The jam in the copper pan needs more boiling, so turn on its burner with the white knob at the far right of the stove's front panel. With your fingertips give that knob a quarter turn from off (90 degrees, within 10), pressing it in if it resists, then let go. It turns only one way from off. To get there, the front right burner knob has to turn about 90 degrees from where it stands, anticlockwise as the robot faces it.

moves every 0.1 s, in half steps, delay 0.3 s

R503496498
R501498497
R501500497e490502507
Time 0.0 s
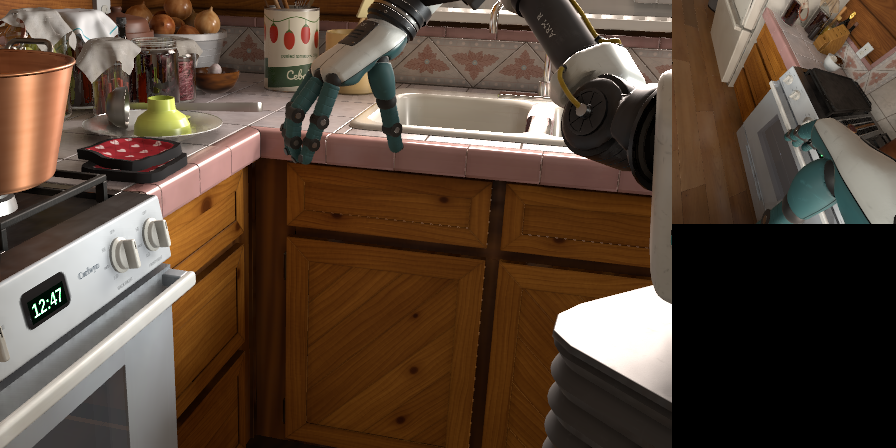C518 R506551471500600500413500451096t515488623i521606624m504606625r487607622l472604602e562498555

Re485494507
Re484486508
Re483482506
Re481480507
Re483478506
R502498496e483478506
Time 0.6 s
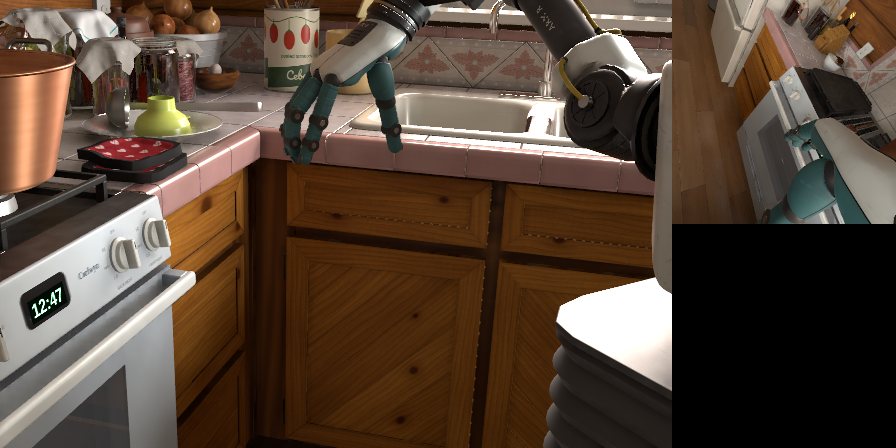C518 R506551471500600500413500451096t515488623i521606624m504606625r487607622l472604602e560495555

Re486480504
R502494496e489486505
hold
Re494504506
hold
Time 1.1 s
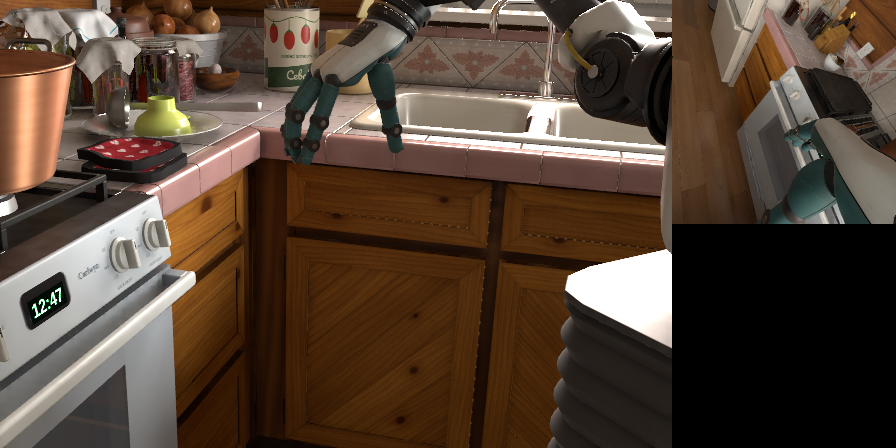C518 R506551471500600500413500451096t515488623i521606624m504606625r487607622l472604602e557486555

R501496497
hold
hold
hold
hold
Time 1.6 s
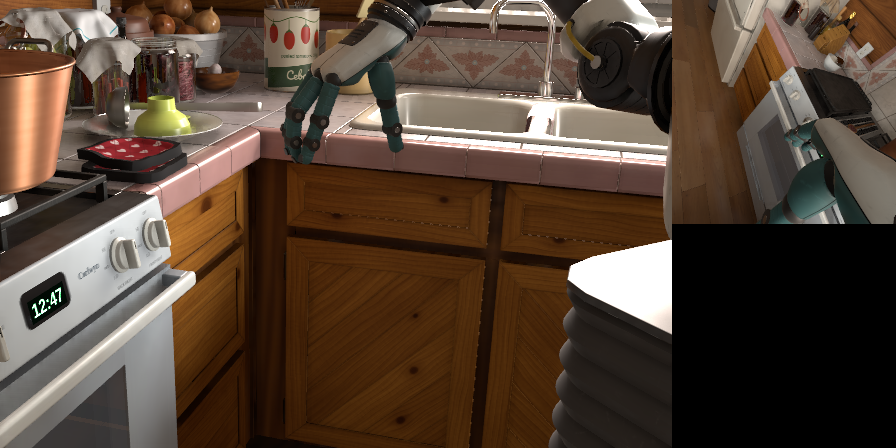C518 R506551471500600500413500451096t515488623i521606624m504606625r487607622l472604602e556485555

Ri501500500r500492501l500499501
Ri502500500m501500500r500462496l502480507
Rm502500500r502438471l505448498
Rr503448450l507439471
Ri501500500r503476452l505461452
Rl502488465
Rl500500484
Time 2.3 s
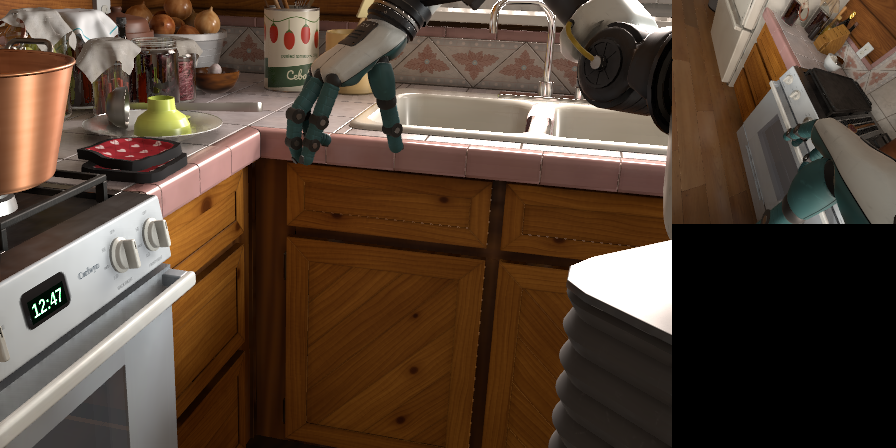C518 R506551471500600500413500451096t515488623i523605624m505606625r488551604l475563606e556485555

hold
R499494498497500492500t500503501i500497501m500498500r500500499l500501497
R496494500491502479500t500508503i500494502m500496501r500500498l501500497
R493494504487502468500t500503501i500497501m500499500r500500499l500501499
R494494506484500465500t500499500i500501500m500499500
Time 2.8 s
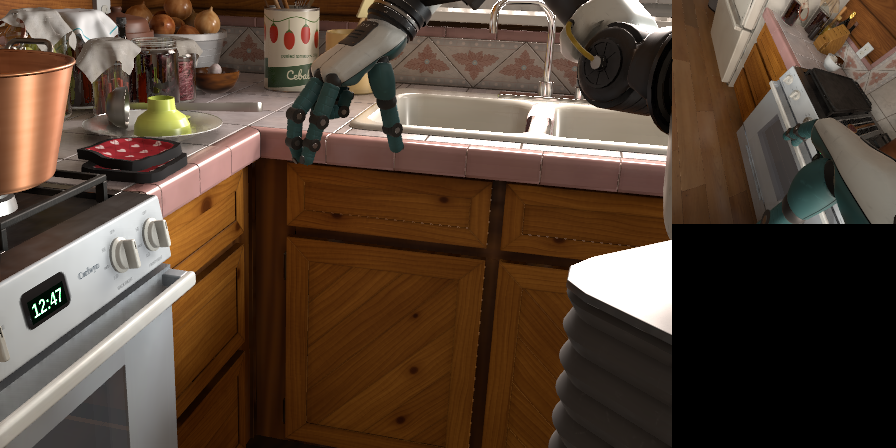C518 R506551471500600500413500451096t515488623i524605624m506606625r490540567l478538561e556485555

R495492508482498461500t500498499i500502499r500500501
R498492511480498458500t500499500
R499494513477496453500t500504501i500499500m500499500
R500496514474494448500t500501500i500502499
R498496516469494444500t500504501i500504499
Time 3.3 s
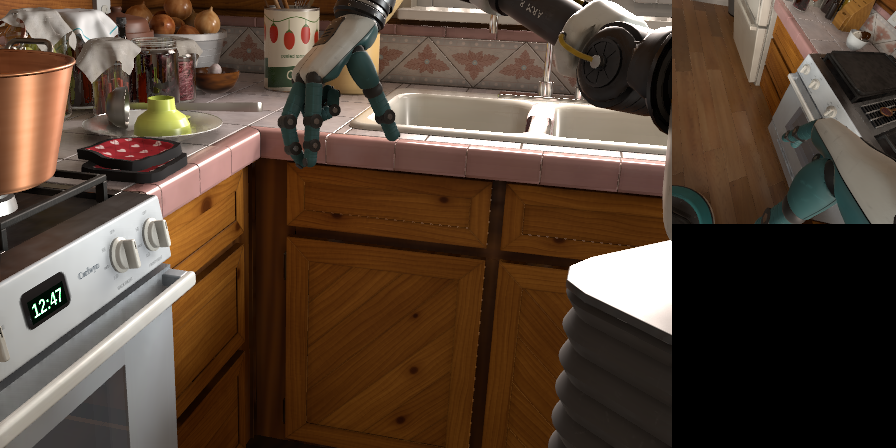C518 R506550473532594485416520449096t515491624i523600626m506603626r490540566l478539560e548508562

R499498517469494444500t500507501i500502499m500497500r500501498l501500499
R500498519468494442500t500502501i500504499m500499500r499500500l501500500
R501498523465494439500t500507501i500499500m500496500r500500499l500500499e486614478
R501500523463494438500t500499500i500501500m500499500r500500501l500499500
R500502522459492436500t500507501i500496501m500496500r500500499l500500499
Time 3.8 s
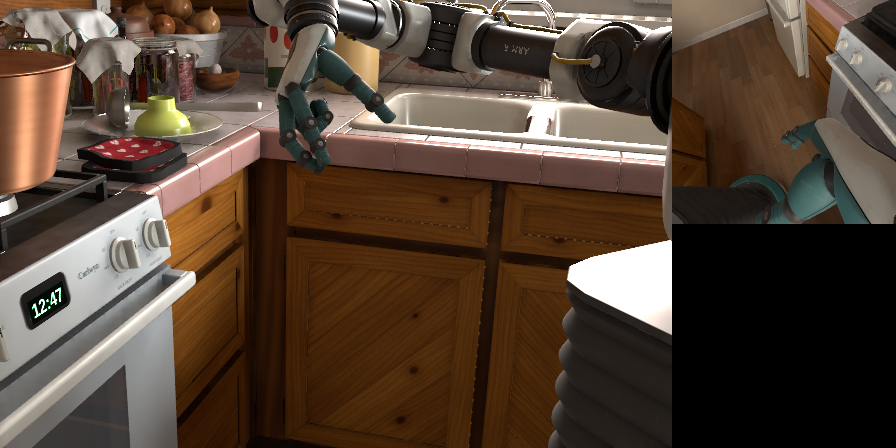C518 R507548477568566467432539438088t515497625i523600626m506601625r490540565l479539559e543529563

R501504523460490435500t500497500i500499500m500498500r500500501l500500501
R500504522459488433500t500510501i500493501m500492500r500500499l500500499
R498506523458486432500t500495498i500499499m501499500r500500501l500500501
R495508522456484428500t500499500i501500500m500497500l501500500
R491508523458480427500t500508500i500496500m500494499r500501498l501500498
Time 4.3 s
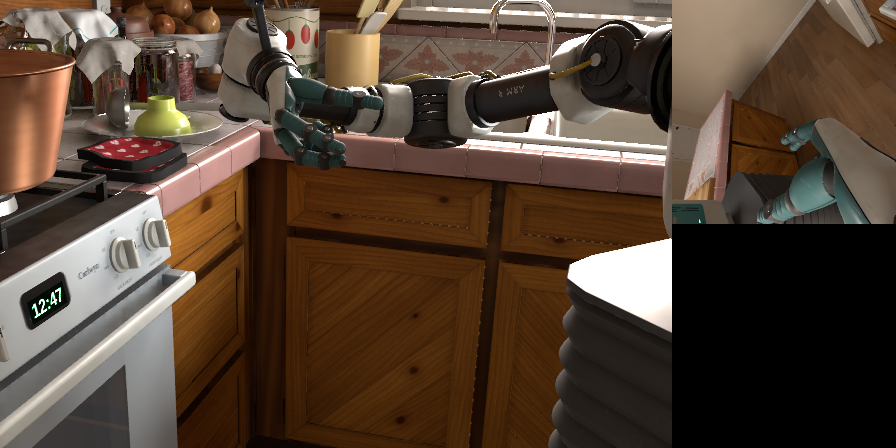C518 R507547483592501460464543418080t515501626i523597627m506596625r490540565l478539559e541562553

R489506524457476430500t500500499i500500499m500499500r500501500l501500500
R485508524456470431500t500507500i500496500m500496500r500500499l500500499
R483510525454464432500t500492498i500502499m500502500r500500502l500500501
R481512529453458438500t500502500i500498500m500497500r500500499l500500499
R478512533450452442500t500495498i500500499m500503500r500500501l500500501
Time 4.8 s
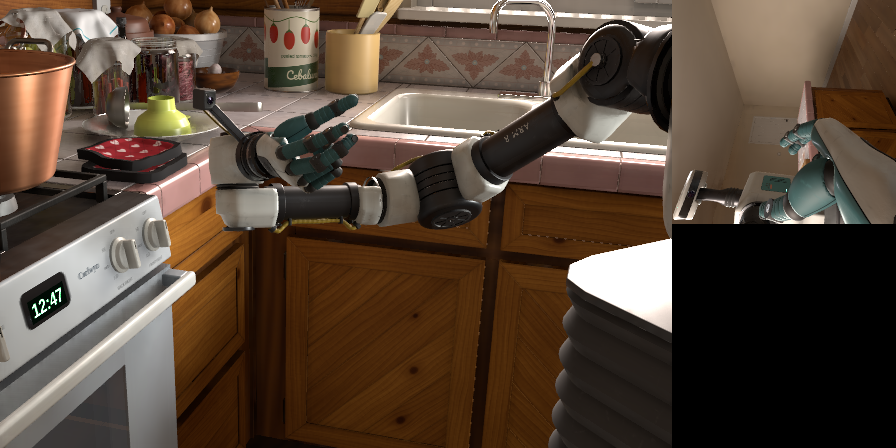C518 R504547491576436489501519402073t515504626i524594626m506591625r490541565l479539559e544586536

R478514536450448449500t500501500i500498500m500499500
R476518537451444458500t500498499m500502500
R474522541451442465500t500503500i500498500m500497500
R472524545449442473500t500498500i500501500m501500500
R470528546448442481500t500505500i500497500m500496500r500500499
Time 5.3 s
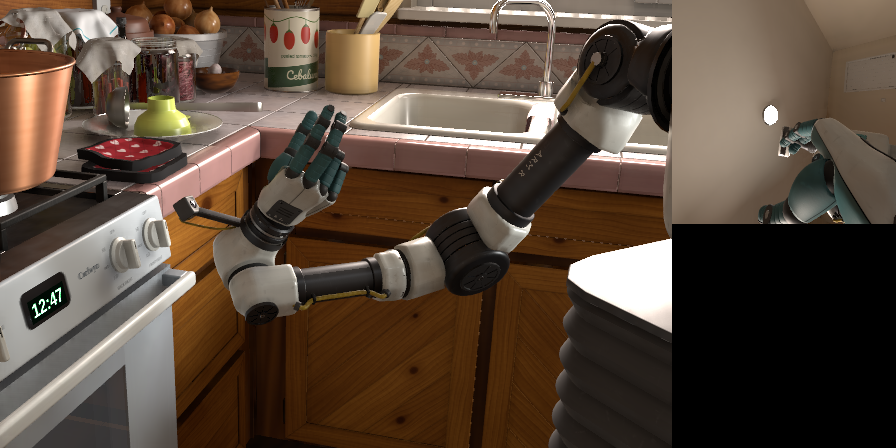C518 R497550500536415540536473411074t515502625i524592625m506591625r490540566l479539559e550598519

R469534548447442489500t500499500i500501500m500499500r499500500
R467538548446442494500t500508500i500496500m500496500r500500499l500500499
R466544551447442499500t500499500i500501500m500500499r500500501l501500500
R464548547447446503500t500505500i500497500m500497500r500500499
R463550545449450506500t500498500i500499500m500501501r500500501l500500501
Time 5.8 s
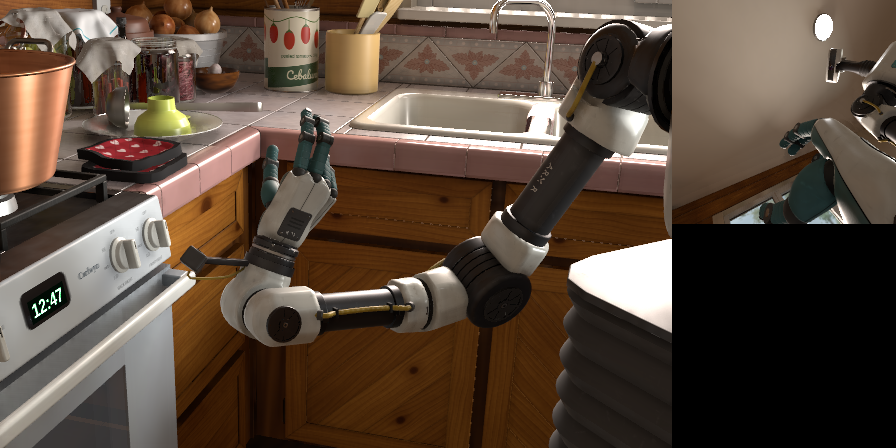C518 R487559514490440579563434458070t515504625i523591626m506588625r490540565l479539559e554604507

R462550544449452509500m500501501
R460552545450452511500m500502500
R458552546450454511500
R458548546454458510500
R459544543458460508500
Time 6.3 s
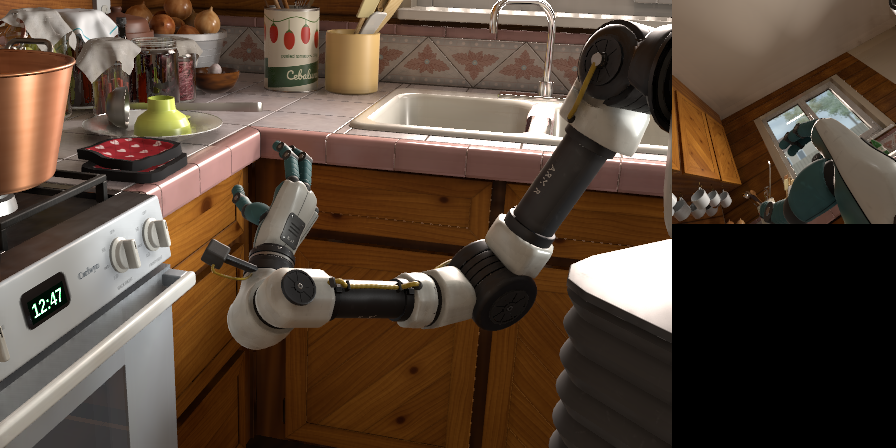C518 R476575526453476585571433520067t515506625i523589626m506588626r490540566l479539560e556605506

R459544540461462506500
R461542539463464505500
R464536540466468503500
R467532541468470502500
R469530541468470502500
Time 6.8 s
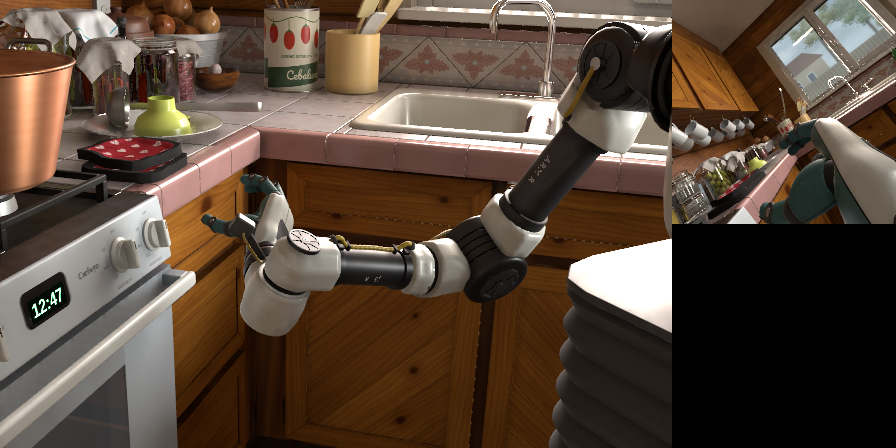C518 R464589536427500568561455566068t515505625i523589626m506589625r490540566l478539560e556601520

R473530539469472501500
R477528534472476501500
R481524526474480500500
R487520520474482500500
R489516516476484499500
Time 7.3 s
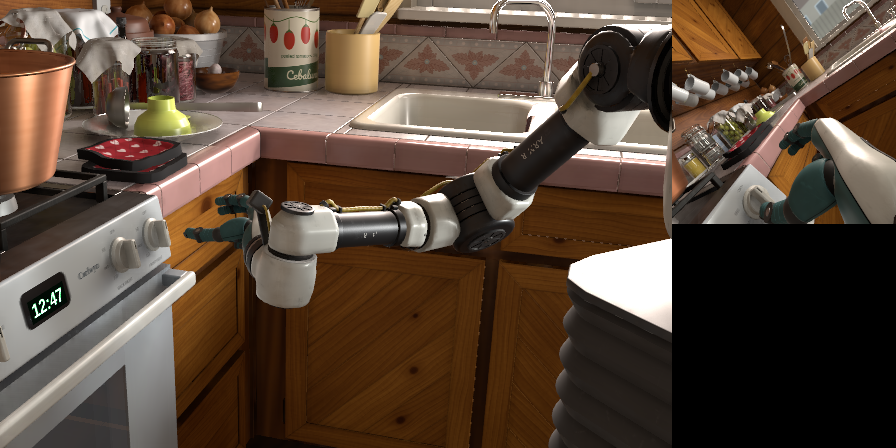C518 R454599547411513543540480589068t515505625i523589626m506589625r490540566l478539560e555588542

R490514514478486500500
R494510509484490501500
R498504504491494501500
R500498500497498499500
hold
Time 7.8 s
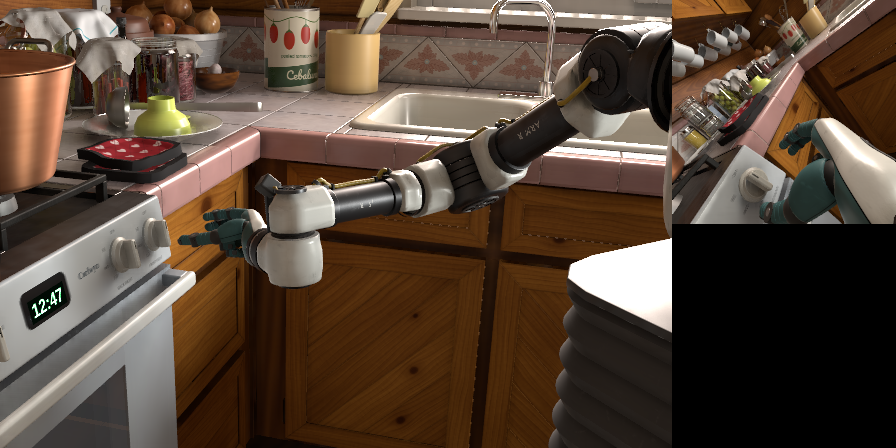C518 R451605550406519528528499596068t515505625i523589626m506589625r490540566l478539560e554578552

hold
hold
R503494498
R503492498
hold
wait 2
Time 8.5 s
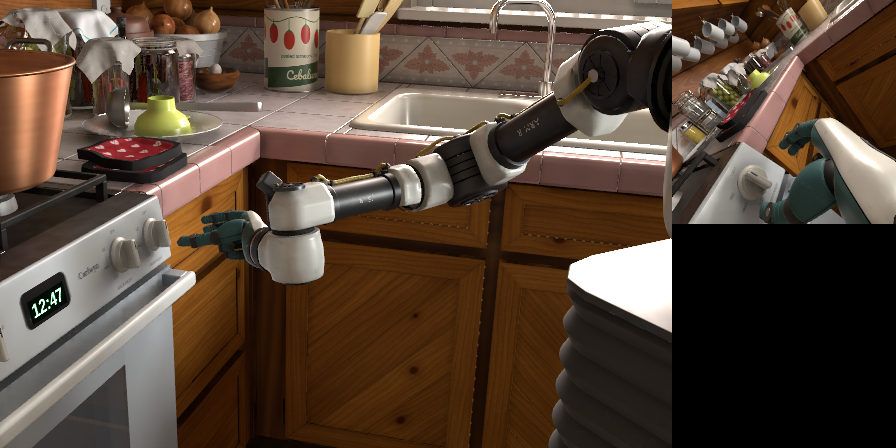C518 R450605551406520527527500596068t515505625i523589626m506589625r490540566l478539560e554577552

R483500504t500509500i500490500m500489500
R465504508t500510500i500489500m500488500
R453506511t500509500i500489500m500488500
R454506513t500509500i500488500m500488500
R462504511t500509500i500488500m500488500
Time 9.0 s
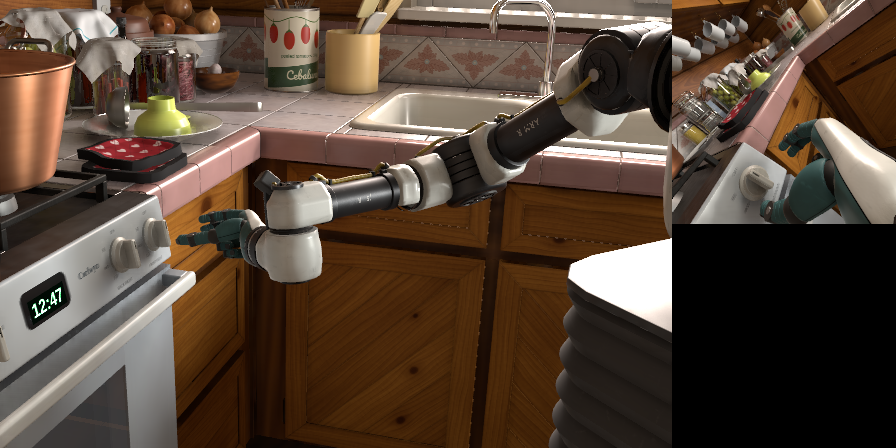C518 R448605551406520527527500596058t515510625i523583626m506582626r490540566l478539560e553577552

R474502507t500503500i500494500m500494500
R486500504t500505500i500494500m500494500
R495496503t500505500i500494500m500494500
R498496501t500506500i500494500
R500496500t500507499i500493499m500494499
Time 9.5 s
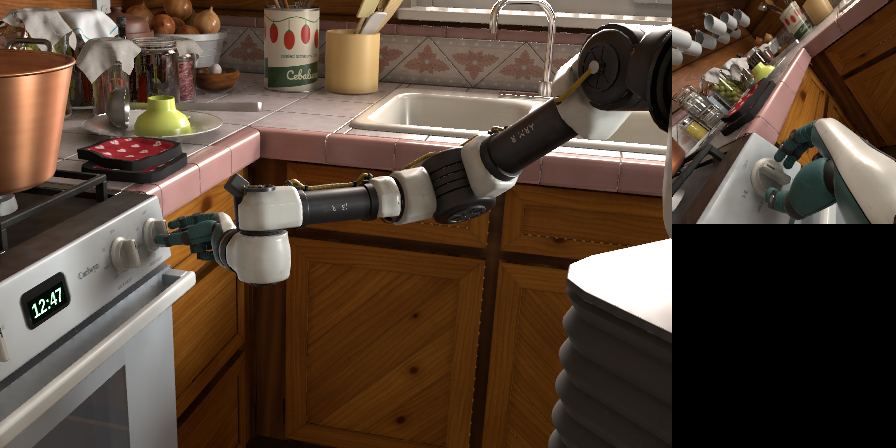C518 R439607554406520527528500596031t515521625i523567626m506567626r490540566l478539560e549581545

Rt500507500i500494500m500494500
R502496499t500506500i500494500m500495500
Rt500505500i500500499m500501500
Rt499506499i500501499
Rt499506499m500501499
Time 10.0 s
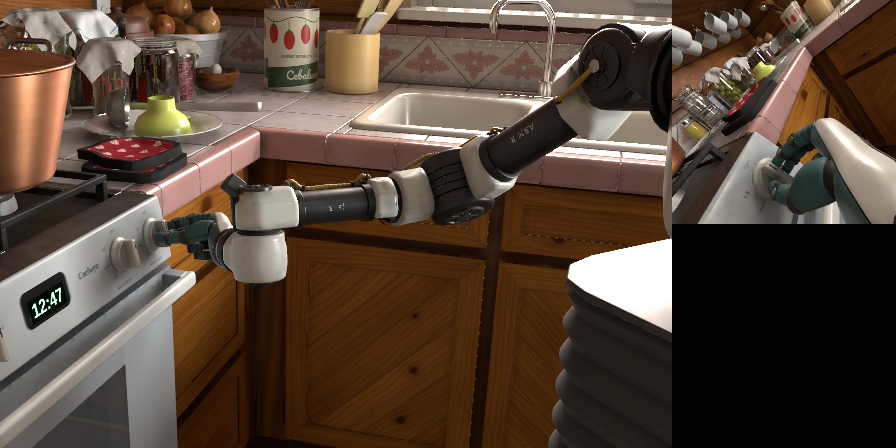C518 R438607555406520527528500596013t515531625i524558626m507558626r490540566l478539560e548582544

Rt500505500
R502496499t501504499i499497499m500496499r500500499
R498498501502500499500t501510496i499493498m499493497r500500497l501500498
R496498500512498497500t502517493i498490497m499489496l501500497
R497498499526494493500t502518493m499490496r500500497
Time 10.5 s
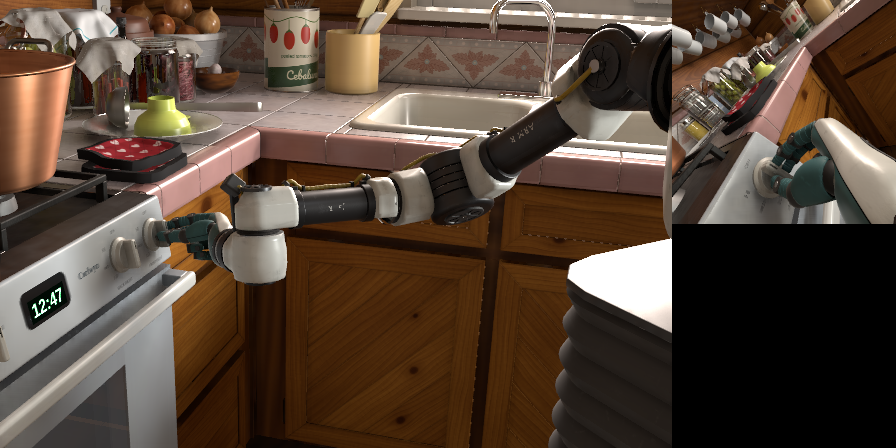C518 R438607554406520527527500596008t515537625i524560625m507560625r490540566l478539560e548582544

R497498499541490490500t502518493i498491497r500500497l501500497
R497498499555488486500m500492496r500500497
R497498499565486482500t500518493i499490496m500493497r500500497l500500498
R497496499571486481500i499489496m500494497r500500497l500500498
R499496498577484479500
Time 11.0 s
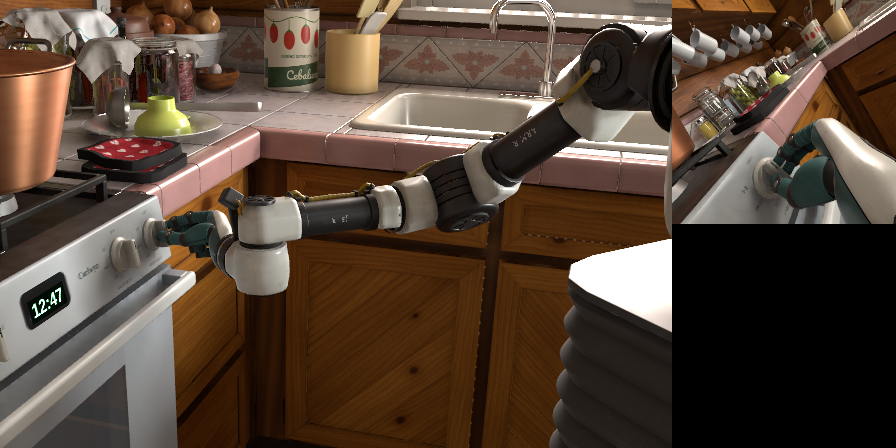C518 R437607555406520527521473594005t517537624i523559625m506556624r490540561l479539556e550585542

R498496497581482478500r500501498l500501498
R497496499581482478500
R497498499580482480500
R497498499575484480500t500518493r499501498l500501499
R498498497572486482500
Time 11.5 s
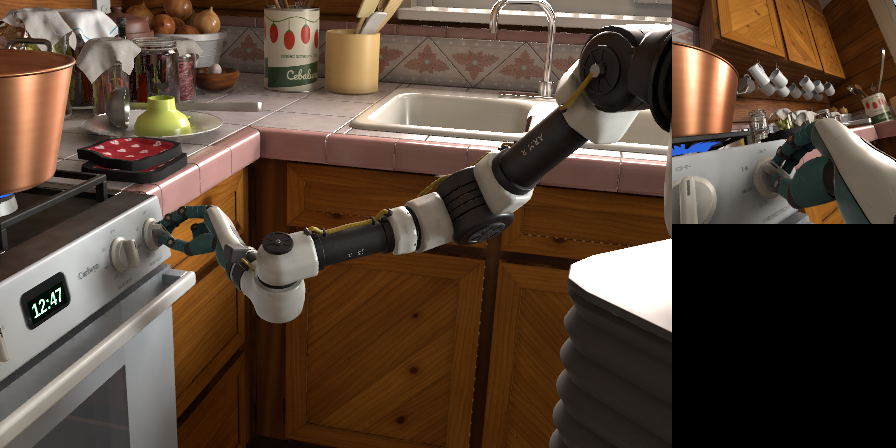C518 R437607555406520527502424565005t516537624i524558625m507557625r490541558l479540553e555588542

R498498497563486483500
R498498497555488486500r500502499l500501499
R499498498540492488500
hold
hold
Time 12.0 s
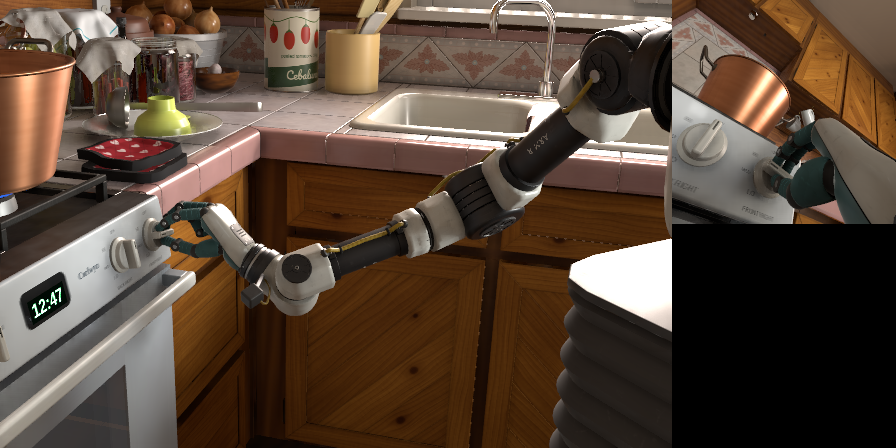C518 R437607555406520527482402510005t515538624i524558625m507557625r490542556l478541552e559587546

R498498497502498499500
hold
hold
R501498497t500513495i498492497m499494497
R502498496t500505498i499497499m500498499
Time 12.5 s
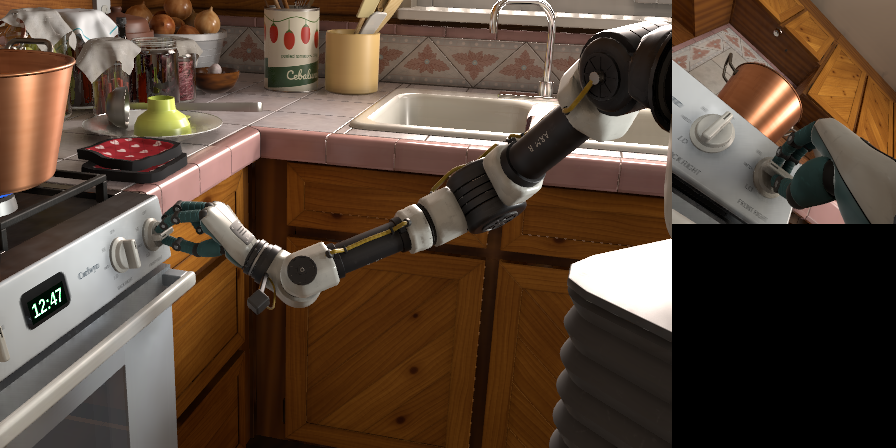C518 R437607555406520527479402497005t515538624i524558625m507557625r490543556l478542551e560586548

R506498494t500499500i500501500m500501500
R512496492t500499500
R525492491t500497500i500502500m500502500
R540486488t500499500i500500499m500500499
R558482484t500492500i500507499m500507499r500499501l500499501
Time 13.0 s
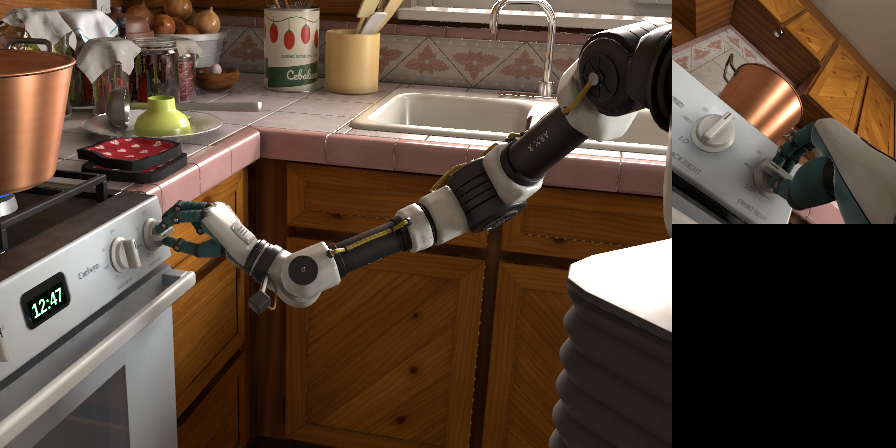C518 R438607554406520527479402497008t515536624i524560625m507559625r490543556l478542551e560585549

R570480479t500480500i500519500m500519500r500499502l500500503
R568482480t500470501i500528501m500527501r500498506l500499503
R554484484m500522500r500499504l501498506
R531488492t500487500r500499507l501499503
Rr500499505l500500503
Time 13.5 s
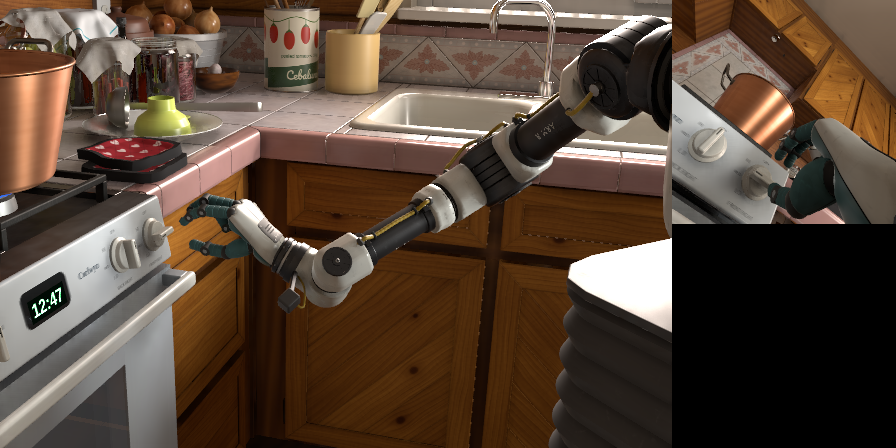C518 R450605551406520527478402497037t515522624i524574625m507573625r490542557l478542553e566578558

Rr500499503l500500502
R501496497r500500502
Rr500500501
hold
Rl501499501
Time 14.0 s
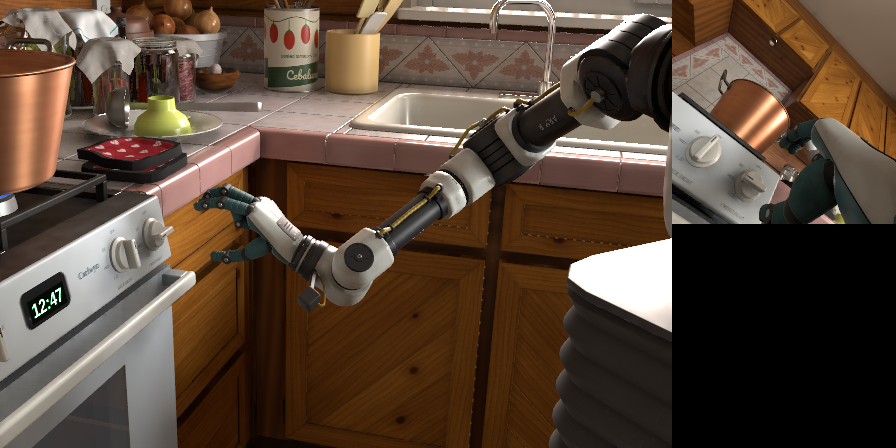C518 R455603549406520527478402497072t515504625i524590626m507590625r490540565l478540558e568571563

hold
hold
hold
hold
hold
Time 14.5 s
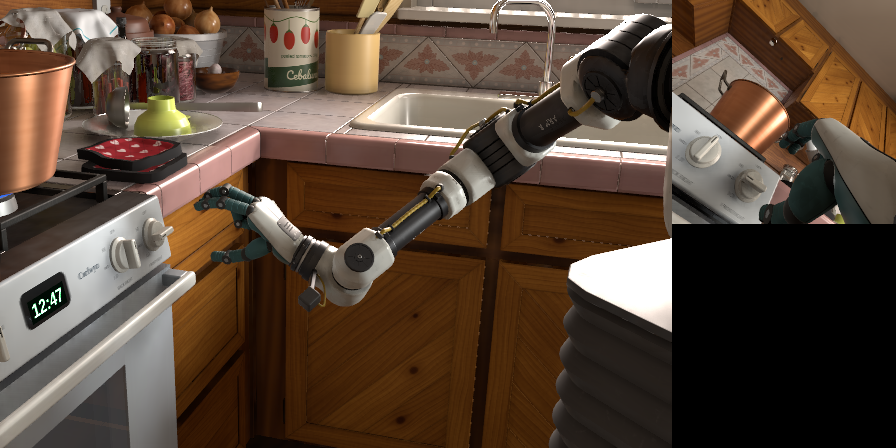C518 R456603549406520527478402497072t515503625i524590626m507590625r490540566l479539559e568571563

hold
hold
hold
hold
hold
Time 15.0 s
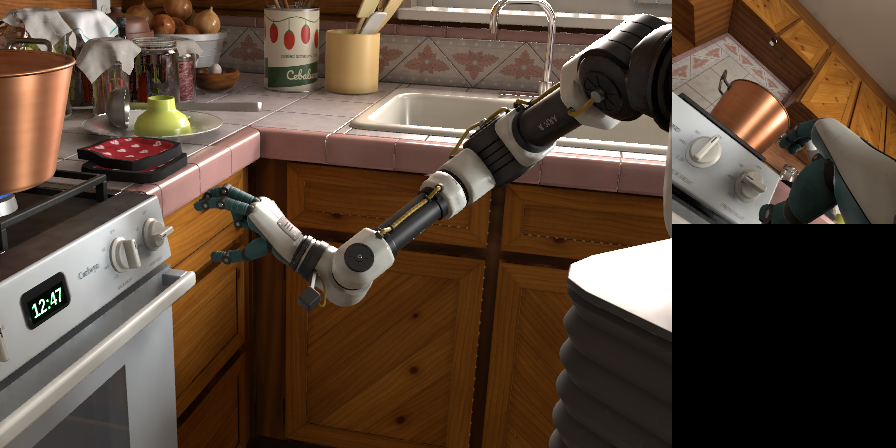C518 R456603549406520527478402497072t515503625i524590626m507590625r490540566l479539559e568571563

hold
hold
hold
hold
hold
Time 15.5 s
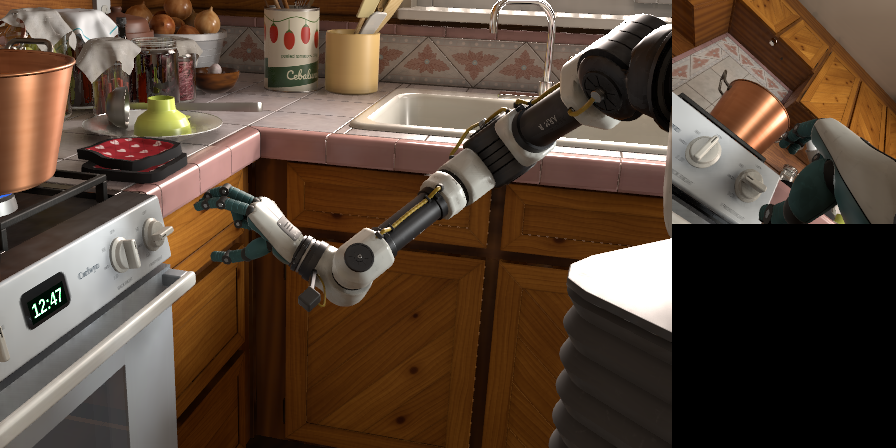C518 R456603549406520527478402497072t515503625i524590626m507590625r490540566l479539559e568571563

done
